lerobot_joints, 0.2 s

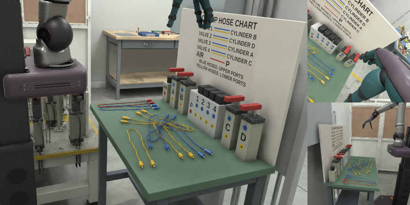R joints 51 5 -7 97 36 61 -70, 378 -296 1331, 0 0 -100, 100 0 0, 96, tips 15 -12 123, 21 106 124, 4 106 125, -13 107 122, -28 104 102. Torso joints 846. Base. Camera -162 -1027 1393, 49 81 -33, 86 -50 7
{"j1.pos": 50.5, "j2.pos": 4.8, "j3.pos": -6.6, "j4.pos": 97.1, "j5.pos": 35.9, "j6.pos": 61.1, "j7.pos": -70.0, "grip.pos": 100, "thumb_x.pos": 14.9, "thumb_y.pos": -12.0, "thumb_z.pos": 123.1, "index_x.pos": 21.1, "index_y.pos": 105.6, "index_z.pos": 124.2, "middle_x.pos": 3.9, "middle_y.pos": 105.9, "middle_z.pos": 125.3, "ring_x.pos": -12.6, "ring_y.pos": 106.6, "ring_z.pos": 121.6, "little_x.pos": -28.2, "little_y.pos": 104.3, "little_z.pos": 102.2, "t1.pos": 846.3, "forward.pos": 0.0, "left.pos": 0.0, "turn_left.pos": 0.0}

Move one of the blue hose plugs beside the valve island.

{"j1.pos": 50.5, "j2.pos": 4.8, "j3.pos": -6.6, "j4.pos": 97.1, "j5.pos": 35.8, "j6.pos": 61.1, "j7.pos": -70.0, "grip.pos": 85, "thumb_x.pos": 14.9, "thumb_y.pos": -12.0, "thumb_z.pos": 123.1, "index_x.pos": 16.4, "index_y.pos": 105.6, "index_z.pos": 124.2, "middle_x.pos": 4.4, "middle_y.pos": 57.3, "middle_z.pos": 104.9, "ring_x.pos": -12.0, "ring_y.pos": 62.2, "ring_z.pos": 109.7, "little_x.pos": -25.2, "little_y.pos": 73.8, "little_z.pos": 106.2, "t1.pos": 846.2, "forward.pos": -0.2, "left.pos": 0.2, "turn_left.pos": 0.0}
